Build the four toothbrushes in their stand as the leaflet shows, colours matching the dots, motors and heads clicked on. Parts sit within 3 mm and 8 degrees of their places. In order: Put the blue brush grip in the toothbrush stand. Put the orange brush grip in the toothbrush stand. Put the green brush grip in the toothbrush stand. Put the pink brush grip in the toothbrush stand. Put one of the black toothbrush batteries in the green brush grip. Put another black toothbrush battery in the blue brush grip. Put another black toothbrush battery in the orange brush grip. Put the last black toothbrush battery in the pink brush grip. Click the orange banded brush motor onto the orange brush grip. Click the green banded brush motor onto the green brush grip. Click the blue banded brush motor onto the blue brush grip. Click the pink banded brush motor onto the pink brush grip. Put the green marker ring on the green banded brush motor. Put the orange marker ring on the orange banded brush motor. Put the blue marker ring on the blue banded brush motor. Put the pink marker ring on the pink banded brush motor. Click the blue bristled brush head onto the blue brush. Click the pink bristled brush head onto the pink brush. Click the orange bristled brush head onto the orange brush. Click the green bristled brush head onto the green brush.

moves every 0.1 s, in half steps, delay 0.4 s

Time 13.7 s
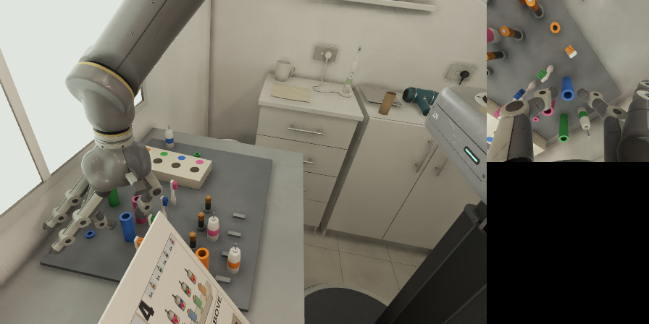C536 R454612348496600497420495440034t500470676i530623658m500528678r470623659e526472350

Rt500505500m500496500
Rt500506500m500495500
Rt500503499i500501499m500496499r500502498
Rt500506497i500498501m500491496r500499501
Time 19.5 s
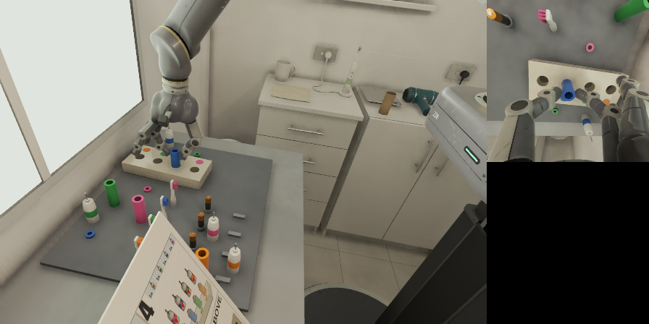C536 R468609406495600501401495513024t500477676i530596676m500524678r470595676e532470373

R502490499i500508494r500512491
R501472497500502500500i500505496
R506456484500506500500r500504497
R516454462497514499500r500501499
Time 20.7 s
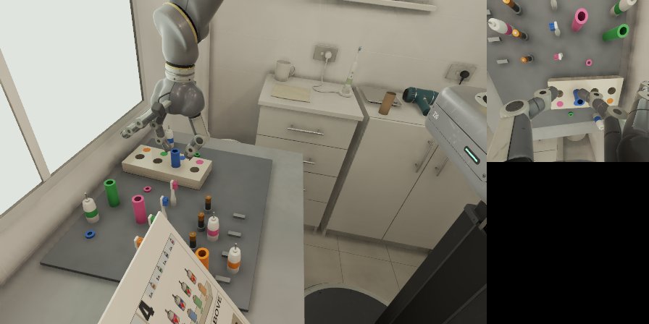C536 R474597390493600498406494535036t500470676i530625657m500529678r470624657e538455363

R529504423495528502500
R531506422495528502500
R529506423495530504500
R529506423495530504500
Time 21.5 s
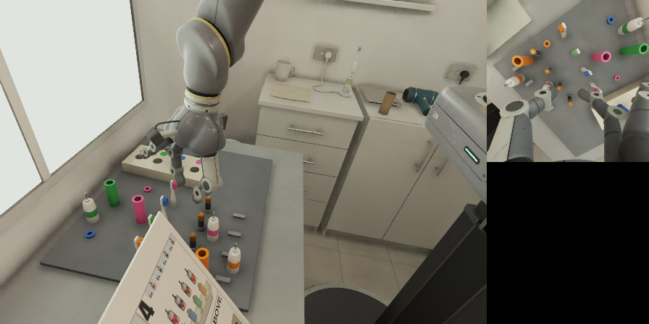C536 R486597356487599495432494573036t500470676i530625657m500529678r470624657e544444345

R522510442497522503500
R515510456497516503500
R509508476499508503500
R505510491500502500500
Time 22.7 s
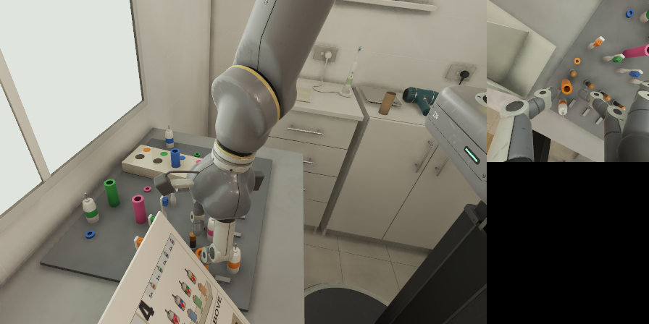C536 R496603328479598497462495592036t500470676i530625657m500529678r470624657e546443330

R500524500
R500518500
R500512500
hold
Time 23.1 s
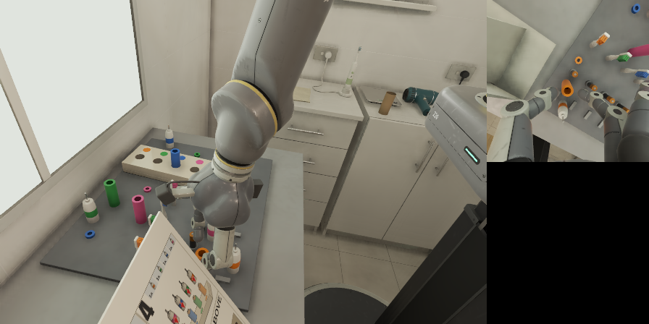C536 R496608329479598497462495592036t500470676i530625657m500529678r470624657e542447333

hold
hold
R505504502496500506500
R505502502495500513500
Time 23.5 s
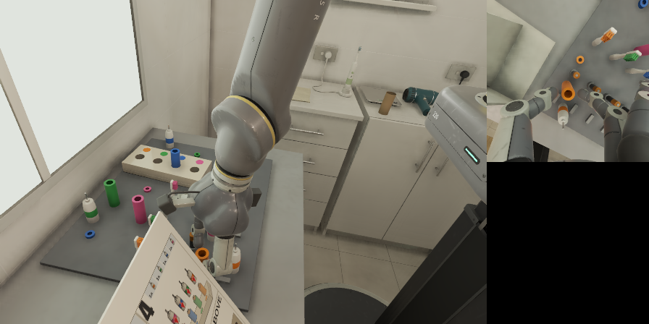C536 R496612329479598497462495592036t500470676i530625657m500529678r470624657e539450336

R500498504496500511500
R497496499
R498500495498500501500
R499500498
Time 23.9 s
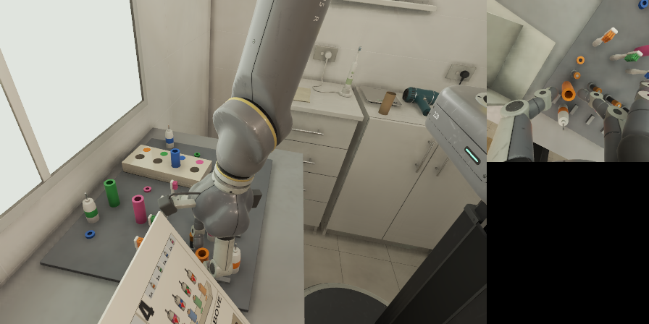C536 R497613329476597496462495592036t500470676i530625657m500529678r470624657e538451346

hold
hold
R500500500
Rt500505500m500496500
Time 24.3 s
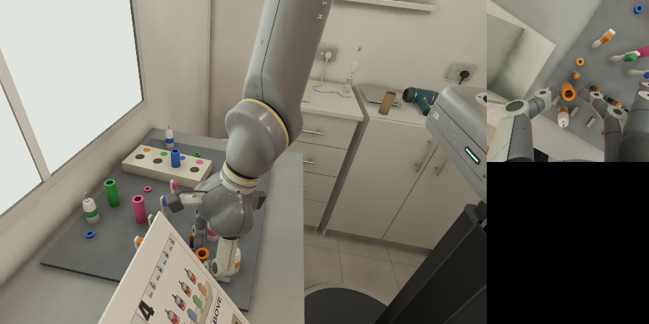C536 R496612328473596495462494592036t500470676i530625657m500529678r470624657e538451349

hold
Rt500505500m500496500
Rt500505500m500496500
Rt500505500m500496500
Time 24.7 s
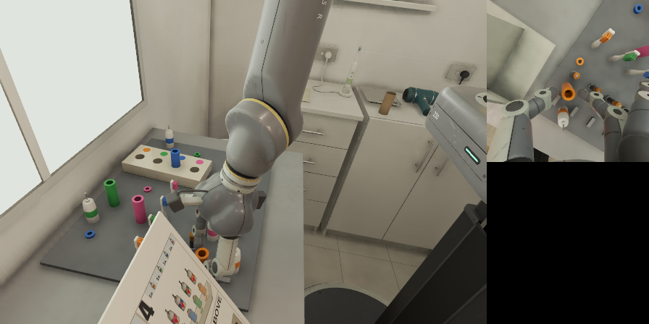C536 R496612329473596494462495593036t500470676i530625657m500529678r470624657e538451349

Rt500505500m500496500
Rt500505500m500496500
Rt500502499m500498499
Rt500504498i500498502m500492497r500497503
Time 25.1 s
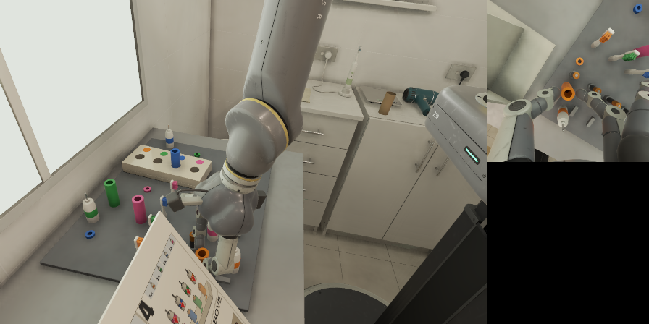C536 R496612329473596494462495593025t500475676i530625657m500524678r470624657e538451349

Rt500508497i500494505m500487495r500493506
R500490500t500509497i500491508m500486495
R500472500t500509497i500491507r500492506
R500452500i500492506m500487496r500492506
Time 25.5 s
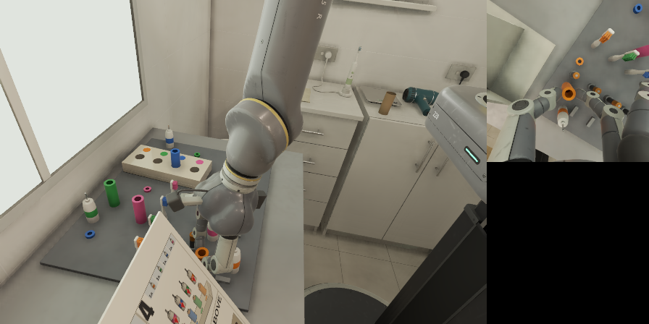C536 R496612329473596494462495593021t500478676i530625657m500522678r470624657e538451349

R498434505500502500500t500509497i500492506r500492506
R490428516500510500500i500492505r500492505
R475434538500520500500i500492505r500492505
R463446554500528500500i500495503r500492505
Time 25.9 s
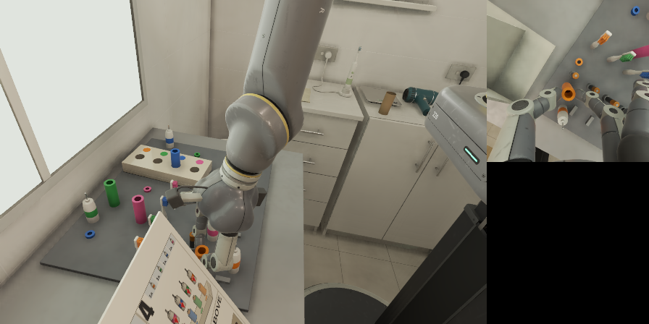C536 R496610329473596494462495593019t500479676i530617664m500521677r470617663e540449348

R456462562502534499500i500494503r500492505
R453476565502536499500
R451484566502536499500
R453490570502538499500i500495502r500498501
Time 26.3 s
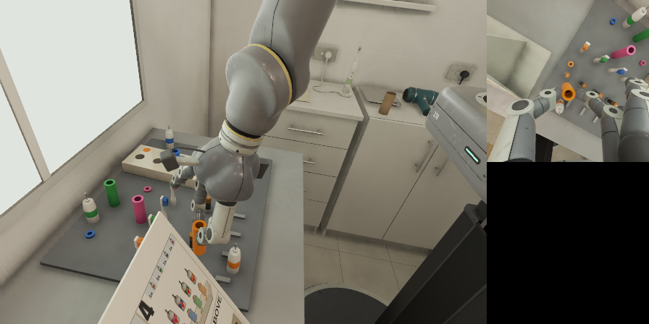C536 R493594335472596497473495596018t500479676i530606671m500521677r470607670e552436337

R454492569500538500500
R454496567501536502500i500495502
R454500569503536501500
R454502567502536499500
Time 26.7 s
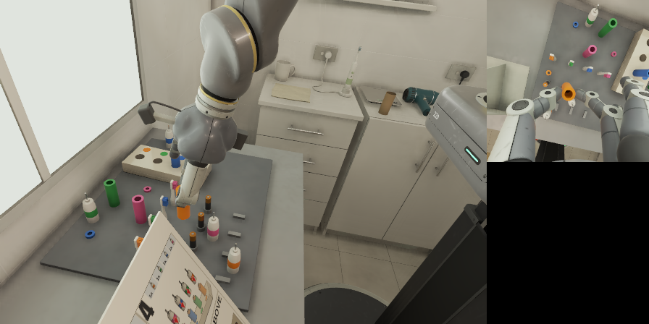C536 R484589347473596504496495600018t500479676i530601674m500521677r470600674e552438328

R454502567502536499500
R454504567503536501500
R454506569501536502500
R454508569501536502500
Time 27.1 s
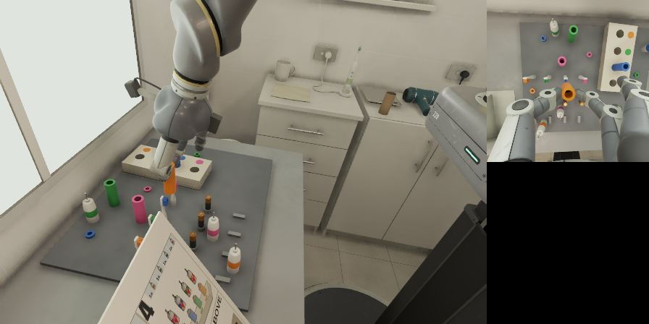C536 R474588363475596511525495597018t500479676i530596675m500521677r470599675e546446321

R453510570501536502500
R451510566501536502500
R452510568501536502500
R453512570501536502500
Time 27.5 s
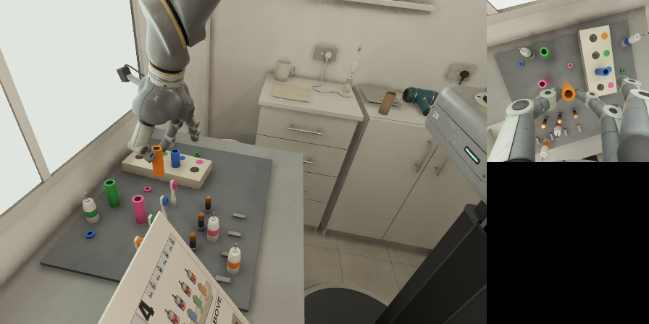C536 R464589378479596518550495586018t500479676i530596676m500521677r470599675e537458318

R453514570500536500500
R455516564500534500500
R459518560501532502500
R467518548501526502500
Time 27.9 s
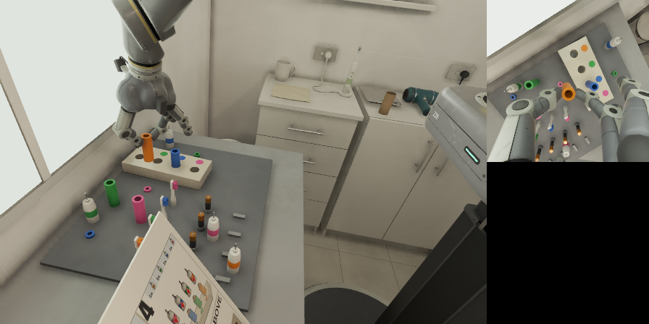C536 R453591393485596523573495569018t500479676i530596676m500521677r470599675e528474321

R479520531501516502500
R490520516501506502500
R496516506501502502500
R500508500
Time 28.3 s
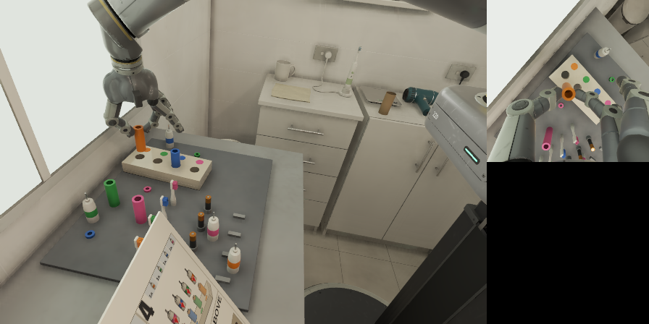C536 R444594408493596526588494547018t500479676i530596676m500521677r470599675e521491332

R500504500
R500500500
hold
hold
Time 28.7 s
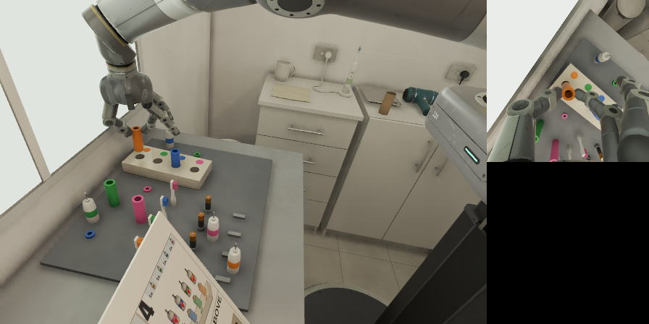C536 R441599412494596527592494539018t500479676i530596676m500521677r470599675e519499337

hold
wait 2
R500508500
R500514500
R500520500
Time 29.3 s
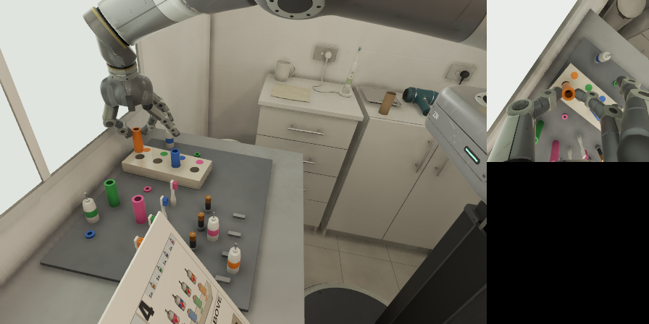C536 R441599412494596527592495539018t500479676i530596676m500521677r470599675e519499337

R500520500
R500516500
R499514498
R501516497
R502518499
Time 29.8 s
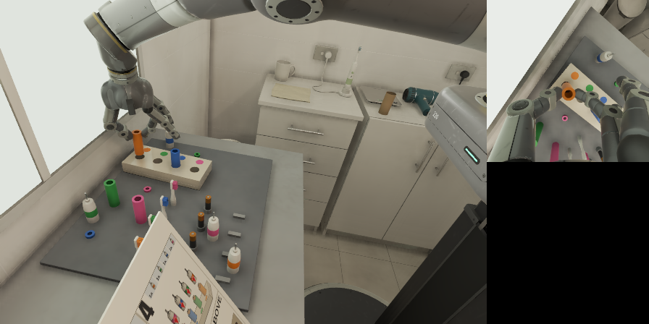C536 R441603412494596527592494539018t500479676i530596676m500521677r470599675e519501338

R501516502
R500516500
R500512500
R500508500
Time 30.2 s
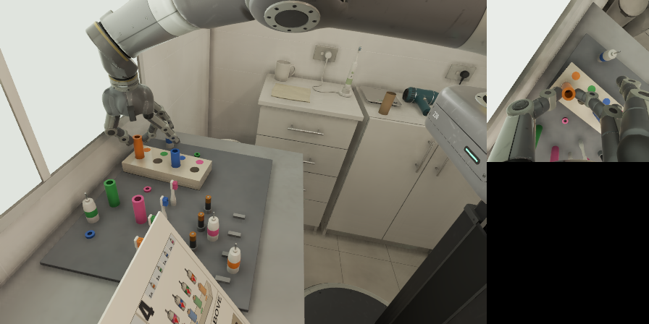C536 R441606412494596527592495539018t500479676i530596676m500521677r470599675e518503338

R500504500
hold
hold
Rt500507498m500490497r500499500
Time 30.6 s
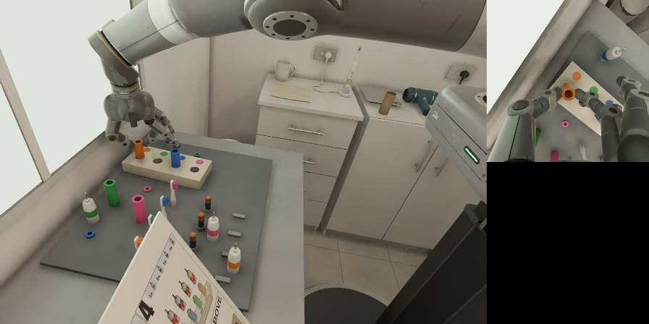C536 R441609412494596527592495539018t500479676i530596676m500521677r470599675e518505339

Rt500502499m500496499
Rt500499500m500501500r500501500
Rt500498500m500502500r500501500
Rt500497500m500503500
Rt500496500m500504500
Rt500492500i500514493m500506500r500512493
Ri500520489m500504500r500514491
Rt500495500i500520488r500513491
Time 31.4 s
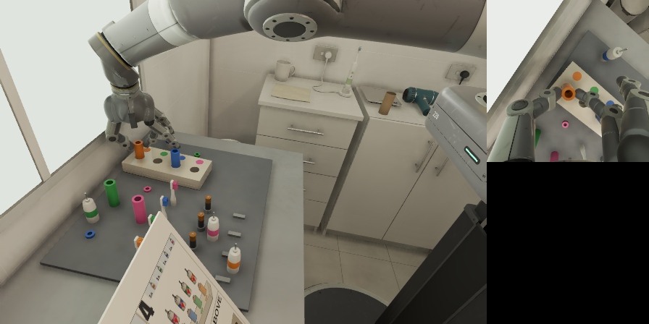C536 R441610412494596527592495539023t500477676i530596676m500523678r470600675e518505339

Ri500515489m500501500r500509493
R500496500i500511491r500512490
R499484498r500511491
R501470493i500505496
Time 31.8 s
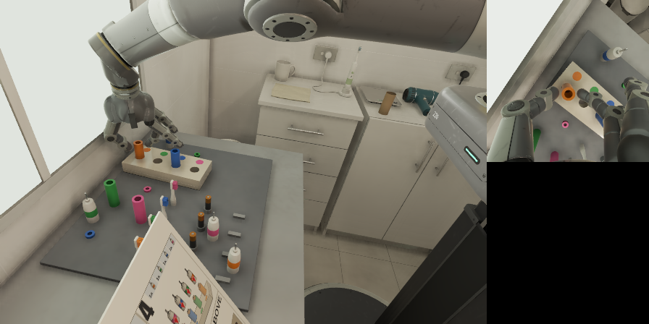C536 R441610412494596527592495539034t500471676i530610668m500528678r470610669e518505339

R503464472495504498500
R502464451489508496500
R500472428486512493500
R497480411483514492500
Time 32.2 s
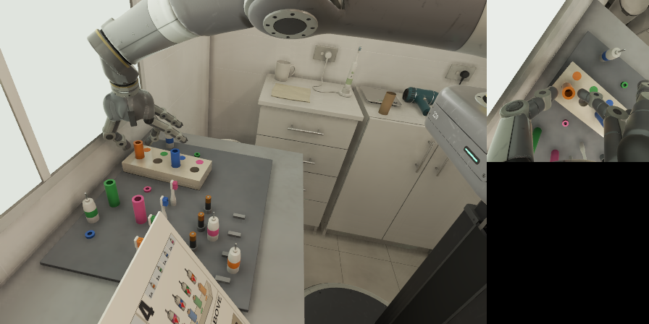C536 R441606412494596527592495539036t500469676i530624658m500528678r470623658e518503338

R492490405481514493500
R488496406481514493500
R485502414481514493500e499520498
R482506422482512495500
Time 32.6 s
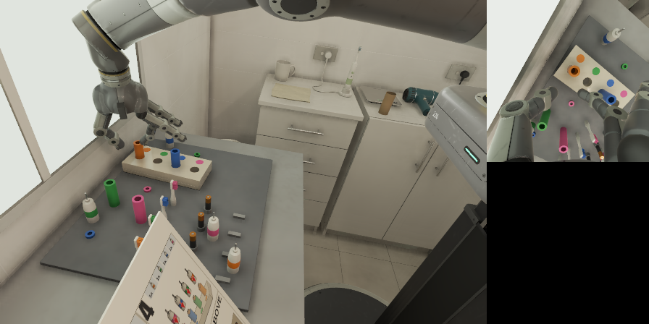C536 R441600396499598518595495532036t500469676i530625657m500528678r470624657e519498333

R486510445488508497500
R490510467493504499500
R495512485496502500500
R500512496
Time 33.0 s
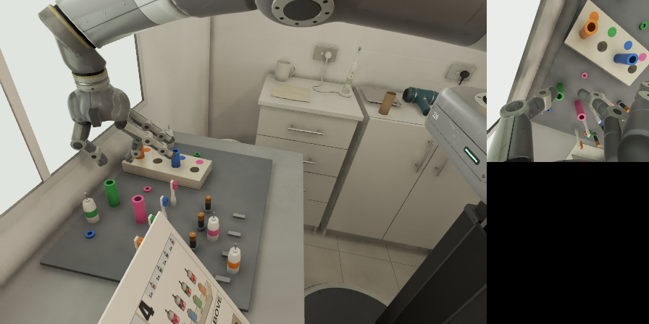C536 R438600379504600506597495524036t500469676i530625657m500528678r470624657e519500332

hold
hold
hold
R500508500
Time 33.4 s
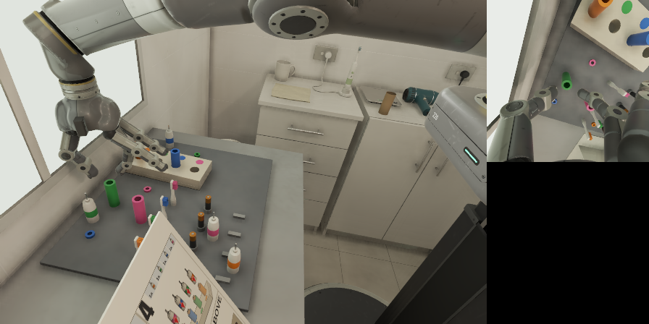C536 R436603373505600502598495521036t500469676i530625657m500528678r470624657e519503333

R501516502
R501524502
R501528502
R501528502
R501524502
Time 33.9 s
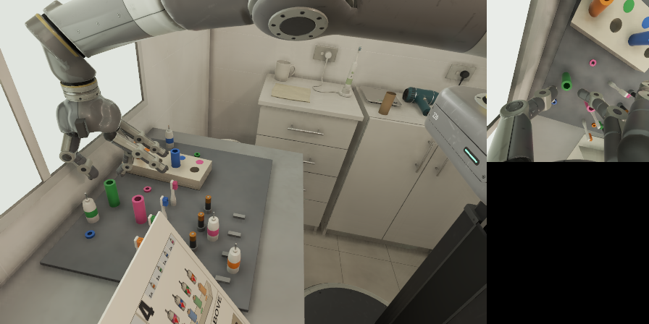C536 R436603373505600501598495521036t500469676i530625657m500528678r470624657e519504333

R500518500
R499512498
R499506498
R500502500
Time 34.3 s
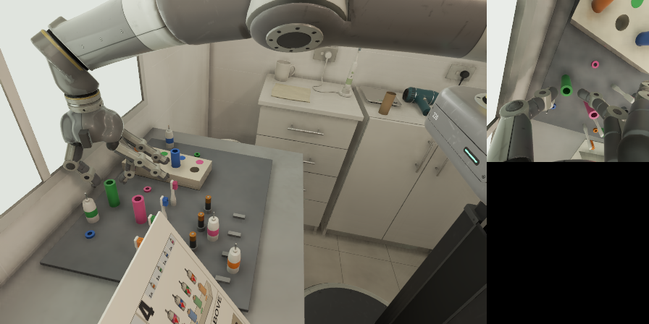C536 R437609373505600501598495521036t500469676i530625657m500528678r470624657e518507334

hold
hold
Rt500505500m500496500
hold
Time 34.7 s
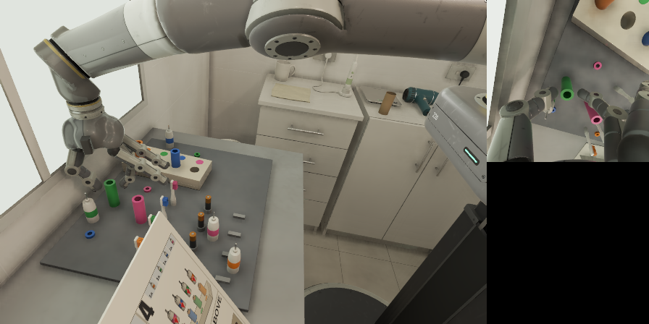C536 R437612373505600501598495521036t500469676i530625657m500528678r470624657e518509335

Rt500505500m500496500
Rt500505500m500496500
Rt500505500m500496500
Rt500505500m500496500
Rt500505500m500496500
Rt500502499m500498499
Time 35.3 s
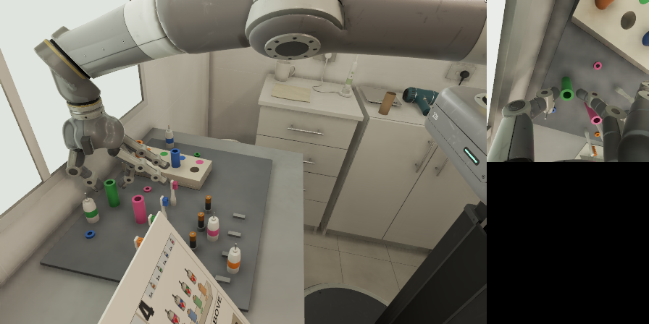C536 R437612373505600501598495521028t500474676i530625657m500525678r470624657e518509335

Rt500504498i500498502m500492497r500497503
Rt500508497i500493506m500486495r500493506
R500492500t500509497i500491508m500485495
R501474502t500509497i500491507r500492506
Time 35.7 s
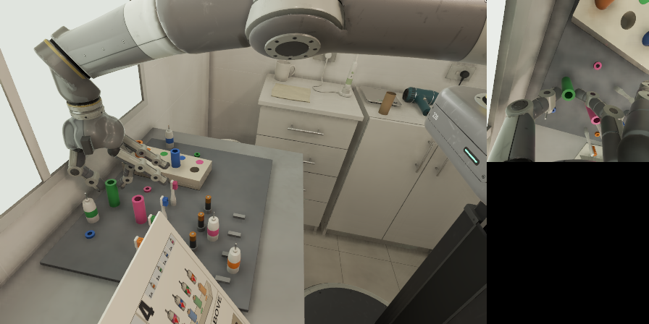C536 R437612373505600501598495521021t500478676i530625657m500522678r470624657e518509335

R508460514500496500500t500510497i500492506r500492506
R518454536500488500500i500493505r500492506
R526458558499480498500i500497502r500492505
R535464578499474498500t500509497r500492505
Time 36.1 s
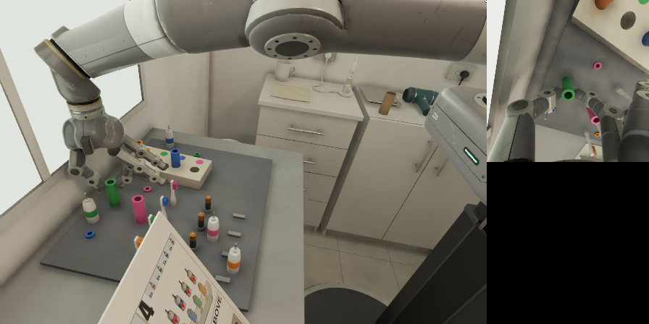C536 R437611373505600501598495521019t500478676i530618663m500520677r470618662e518508334

R542470588500470500500i500501499r500492505
R544476592500470500500r500492505
R542482588500470500500r500492504e502476534
R537488582502472499500e502480534
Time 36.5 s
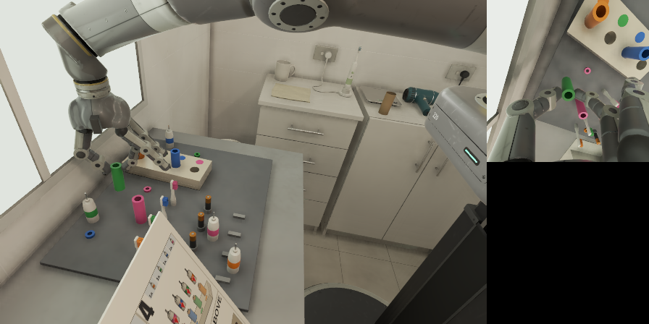C536 R441602382505600502595495532018t500479676i530606671m500520677r470609669e519498337

R529494564502480499500e503484531
R520504539499488498500r500496501e502500523
R511510519499494498500e499506513
R502512505502498499500
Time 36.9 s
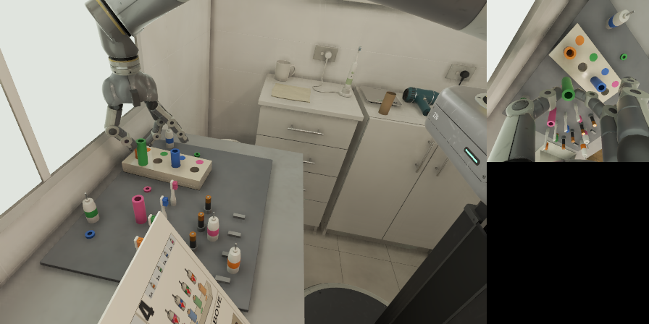C536 R450597400504600502586496551018t500479676i530603673m500520677r470601674e520492342

R500508500
hold
hold
R500506500
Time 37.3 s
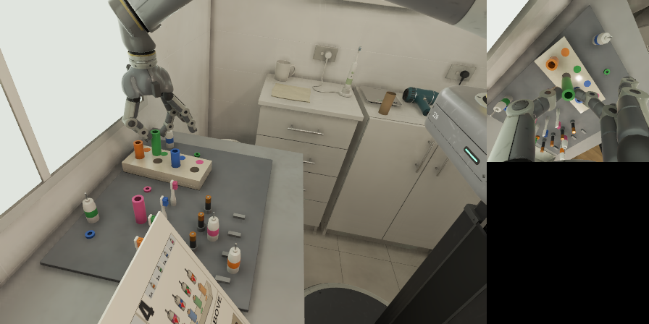C536 R454598410504600503580495560018t500479676i530603673m500520677r470595676e520490348

R498512501
R498518501
R500522500
R502520499
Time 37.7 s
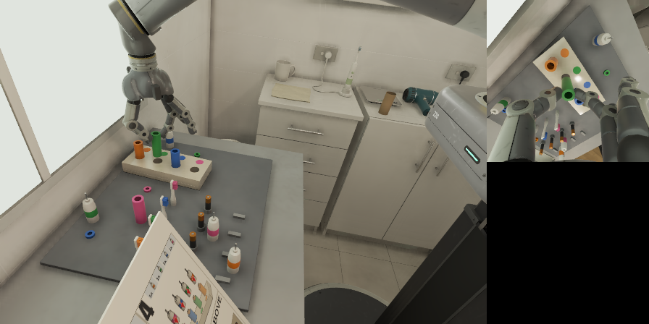C536 R454599410504600504580494560018t500479676i530603673m500520677r470594676e520491348

R500516500
R500514500
R501516502
R500516500
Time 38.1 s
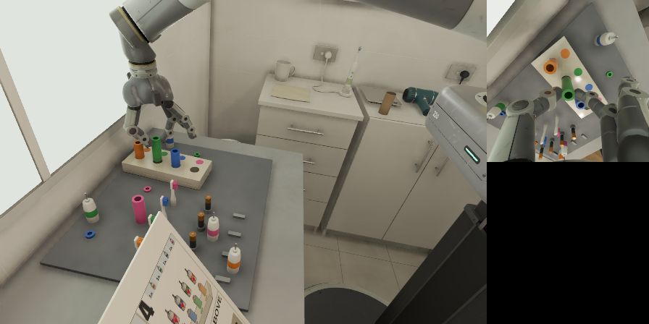C536 R454604410505600503580494560018t500479676i530603673m500520677r470594676e519494348

R500516500
R500514500
R500510500
R500504500
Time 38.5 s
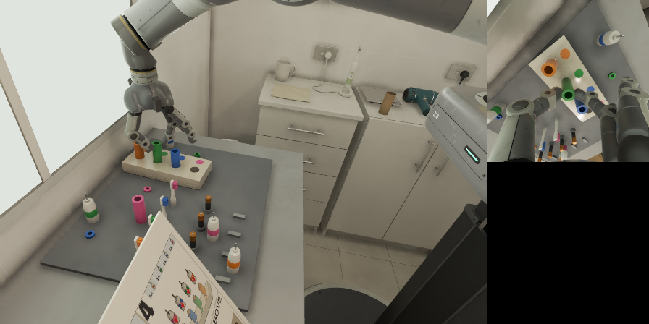C536 R454607410505600504580494560018t500479676i530603673m500520677r470594676e519496349

hold
hold
Rt500505499i500503498m500493498
Rt500499500i500501500m500499500
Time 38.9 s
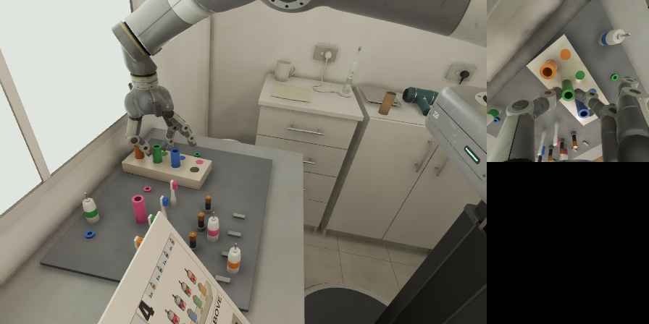C536 R454609410504600504580494560018t500479676i530603673m500520677r470594676e519498349

Rt500498500m500501500
Rt500497500m500503500
Rt500497500m500504500
Rt500493500i500506496m500507500r500509496
Ri500513491m500505500r500519490
Ri500513491r500518490
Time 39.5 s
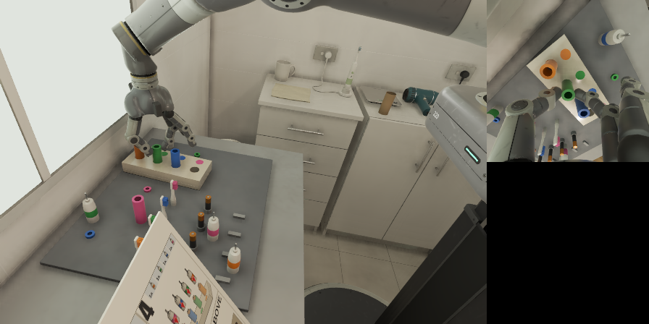C536 R454609410504600504580494560022t500476676i530603673m500522678r470594676e519498349

Ri500512491r500516490
Ri500510492r500513491
R500490500i500508493r500511492
R501474497r500507494
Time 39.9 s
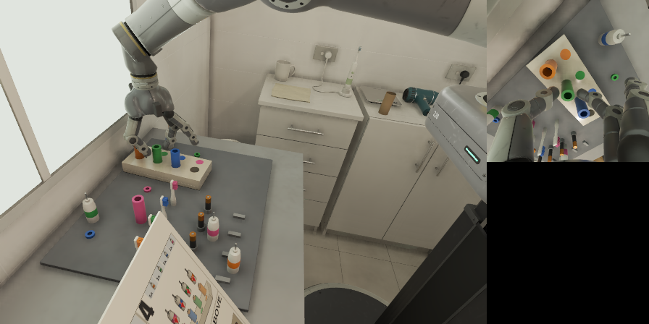C536 R454609410504600504580494560033t500471676i530611668m500528678r470606670e519498349

R501462487r500503497
R502460466500498500500i500504497r500502498
R503464444r500504496
R504474421500498500500i500503497
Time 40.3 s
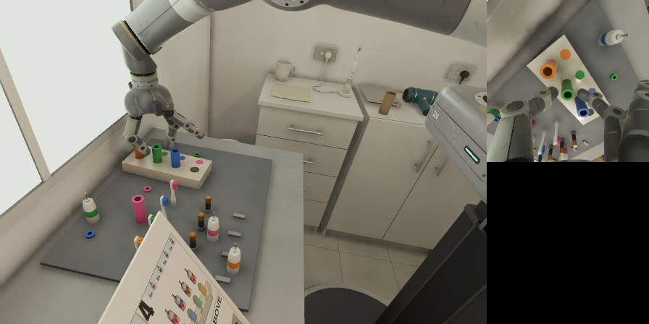C536 R454608410504600504580494560035t500470676i530622659m500528678r470622659e519497349

R504484408
R506494403499498498500
R505500404499496498500r500505496
R505506404
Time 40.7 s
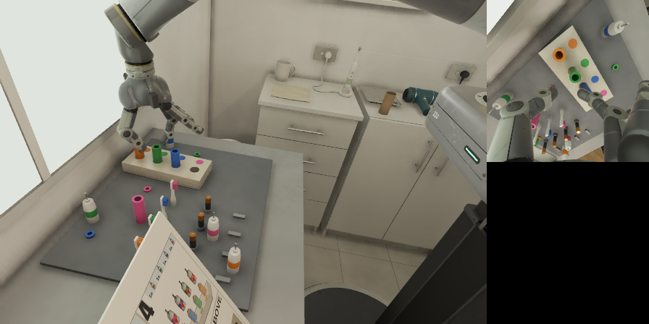C536 R454600400504600504579495561035t500470676i530624657m500528678r470622660e520489342

R505506410500498500500r500503497e515496436
R507508418
R506510436499498498500
R503510457
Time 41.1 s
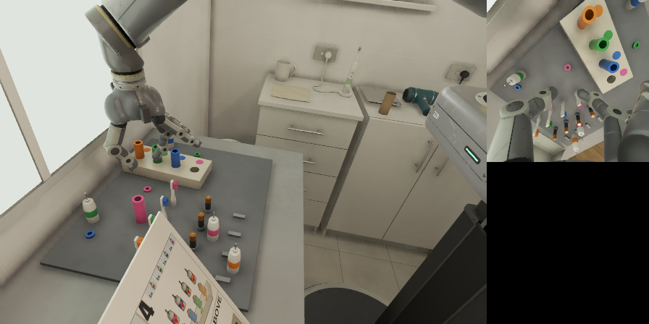C536 R455599379504600503578495562035t500470676i530625657m500528678r470623658e523483328

R501512478
R500510491
R499506498
hold
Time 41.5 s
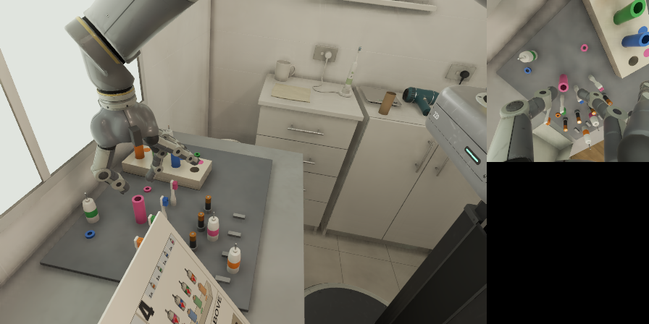C536 R456601362504600504577495563035t500470676i530625657m500528678r470625657e526483315

hold
R501500502
hold
hold
